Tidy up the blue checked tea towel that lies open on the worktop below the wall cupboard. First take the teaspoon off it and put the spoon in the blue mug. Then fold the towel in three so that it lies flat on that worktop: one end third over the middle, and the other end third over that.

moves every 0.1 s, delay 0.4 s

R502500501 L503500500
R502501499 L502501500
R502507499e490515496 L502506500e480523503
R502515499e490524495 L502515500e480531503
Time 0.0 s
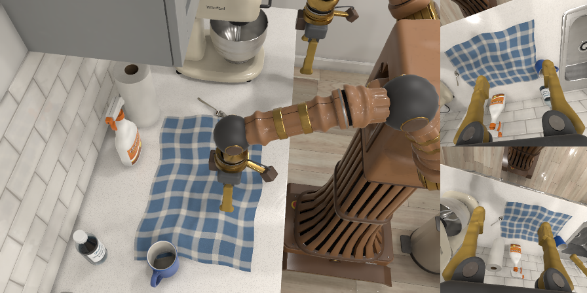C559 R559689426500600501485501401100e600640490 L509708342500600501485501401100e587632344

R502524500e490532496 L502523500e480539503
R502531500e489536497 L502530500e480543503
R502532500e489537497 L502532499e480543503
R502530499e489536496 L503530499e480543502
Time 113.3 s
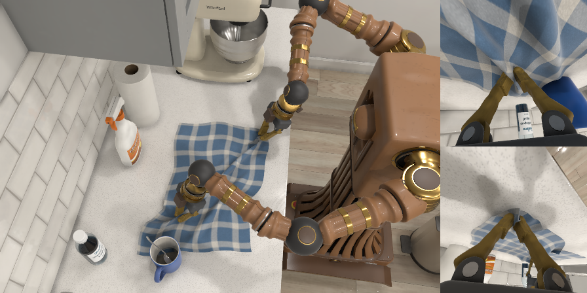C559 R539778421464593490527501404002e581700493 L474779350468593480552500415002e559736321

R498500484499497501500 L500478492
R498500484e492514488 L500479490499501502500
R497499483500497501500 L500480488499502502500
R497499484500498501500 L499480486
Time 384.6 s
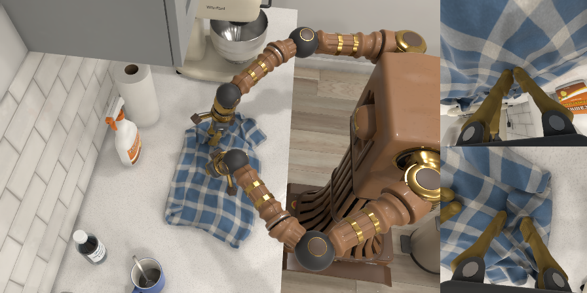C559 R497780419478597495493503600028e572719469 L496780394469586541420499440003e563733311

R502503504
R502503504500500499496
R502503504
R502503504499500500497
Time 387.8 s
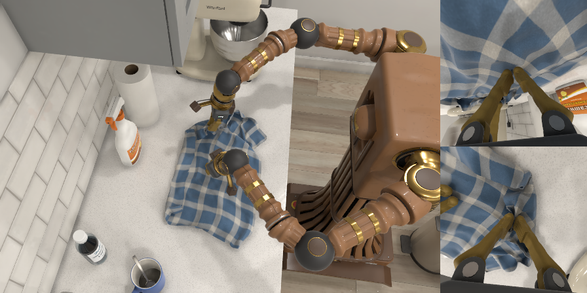C559 R497773426478597494493504600003e573715474 L496780394469586541420499440003e563733311

R500484508503486503500 L502510499
R499485508504485503500 L502509499
R499486509504485503500 L502506499
R500488510504484503500 L501502498499500499505
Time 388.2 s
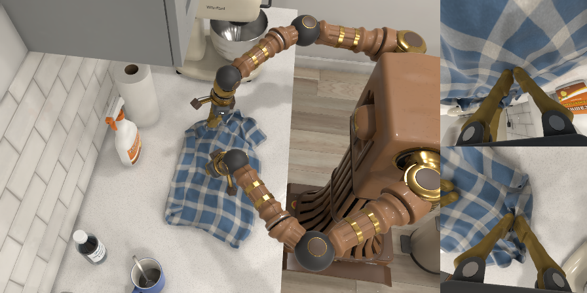C559 R497769427477597494484502599003e573713476 L496780394469586541420499441003e563733311

R500490511505484503500 L501496498499499499500
R500492512505483503500 L501489498500498499500
R499493513506482503500 L500482498500497500500
R499493513506481504500 L500477497500496500504
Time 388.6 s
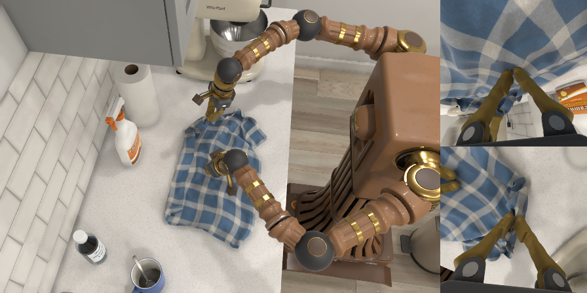C559 R496764430474596494468497595003e574710479 L496780394469586541420500440003e563733311

R498494514506481504500 L500477496500495500500
R497494515507480504500 L499480494500494500503
R497495516507479504500 L497481490500493500500
R497495516508479504500 L494481486500491500505e496498507
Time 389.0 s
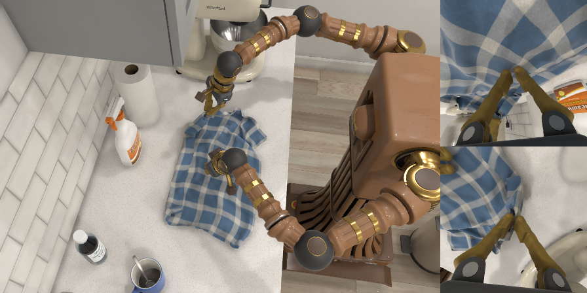C559 R495761434472596494451491587003e575709482 L496777393469586540421500439006e563731311

R498495516508479505500 L491481480501488501500e497499505
R498496516508479505500 L488482476501486501504
R498496515508479504500 L486484472501485501500
R499497514508479504500 L485487471500485501504
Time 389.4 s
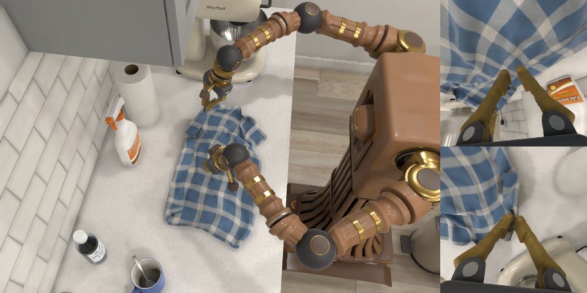C559 R493760439469595495433482572003e576708485 L495771391467586538425500434013e563727311

R499498513508480503500 L486490472500485501500
R500499512509480503500 L487493473500485501503
R500500512509481503500 L489495474500486500500e496503507
R500500511509481503500 L489497475500486500503
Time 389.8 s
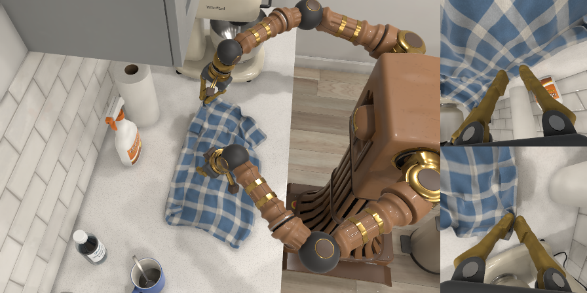C559 R492758444466594496419473552003e577708489 L491765384461586534435500424022e565725308

R499501511509481503500 L489499476500487500500
R500501511509481503500 L489501477500487501503
R500502511509481503500 L490501477500487501500
R501503510509481503500 L490502478500487501500
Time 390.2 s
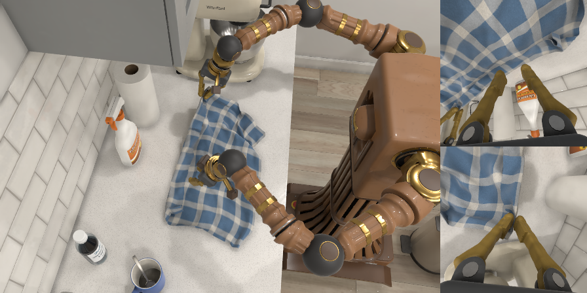C559 R490758448464593496411466529003e578708491 L486762375455585527449500414029e566723306

R500504509509481503500 L491503479500487501500
R500504509509482503500 L491504480500487501504
R501504509509483502500 L491505480500488501500
R502504508508484502500 L492506482500489501500e491510513
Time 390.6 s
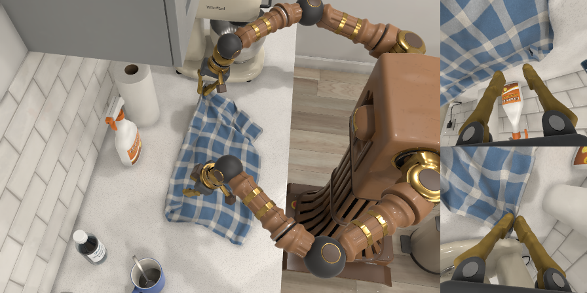C559 R489759452461592498408461505003e578708494 L481763367452585520462500407035e567723305

R502504506507487501500e493513491 L494506485500491501500e491509514
R502503505505490501500 L496505489500493500500
hold
hold
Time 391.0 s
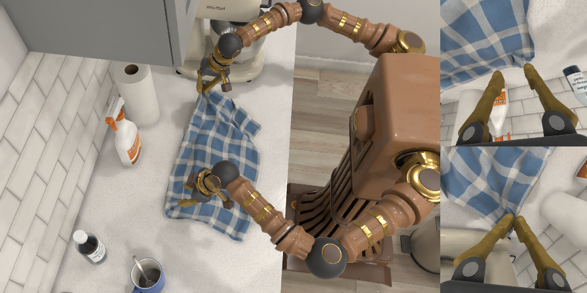C559 R489760456459591499411459482003e579709496 L477764361449585513476500403039e567723305

R503499500501499500500 L502499499
hold
hold
hold
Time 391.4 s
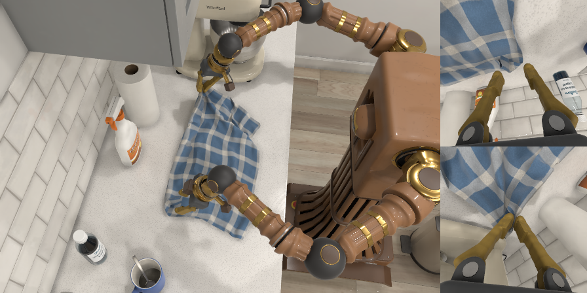C559 R488762458458591499414460468003e579710497 L475766356448585508485500401039e567725305

L502499500
hold
R504498500
hold
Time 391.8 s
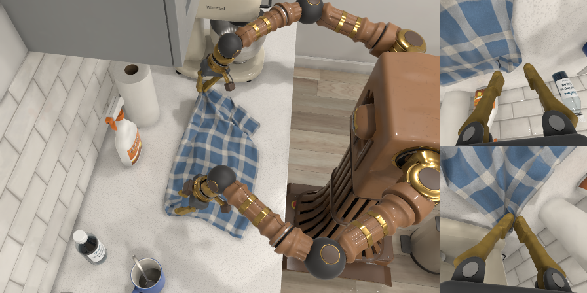C559 R488762458458591500414460467003e579710497 L475766356448585508485500401039e567724305

R504498500
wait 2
L501501504500500500503
L499503508500499500496
L496506512
L494508514500498501495
L493510515500498501500
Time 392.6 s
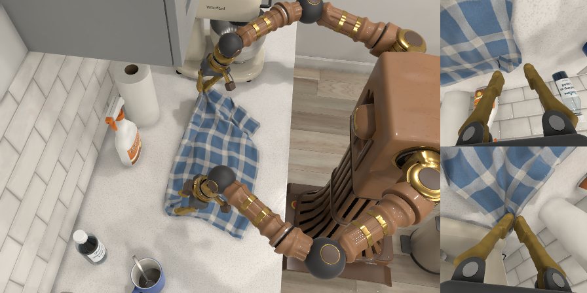C559 R489762458458591500414460467003e579710498 L475766356448585508485500401039e567724305

L493512513500497500500
L494515510
L495517506500499500500
L496517503
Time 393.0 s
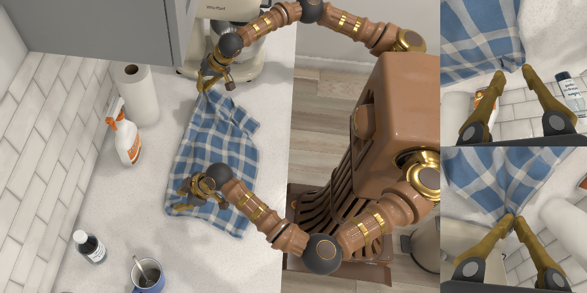C559 R489762458458591500414460467003e579710498 L473768359448585507486500401032e565725308

L498514501500500501493
L500508501
L502503501500500500491
L503500502
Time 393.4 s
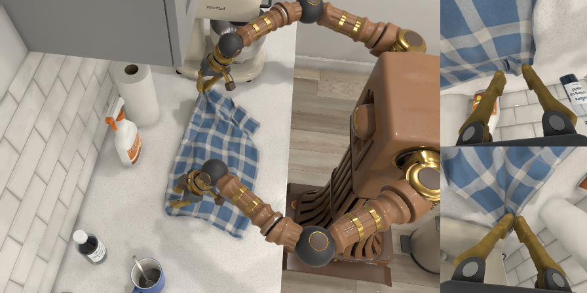C559 R489762458458591500414460467003e579710498 L470773363448585506489500401032e562726312

L503499502501500500495e493509516
hold
L503499502500500500495
hold
